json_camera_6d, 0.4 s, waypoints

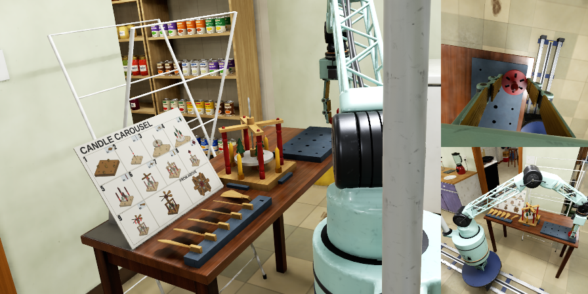R 477 -120 1783, 11 94 31, 82 9 -56, 70. Base. Camera 579, -11 -94 -31
{"arm": {"position": [0.477, -0.120, 1.783], "rotation": [0.555, -0.321, 0.768, 0.824, 0.088, -0.559], "gripper": 0.070}, "base": [0.000, 0.000, 0.000]}

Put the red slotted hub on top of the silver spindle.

{"arm": {"position": [0.465, -0.170, 1.760], "rotation": [0.555, -0.320, 0.768, 0.824, 0.088, -0.559], "gripper": 0.061}, "base": [0.000, 0.000, 0.000]}
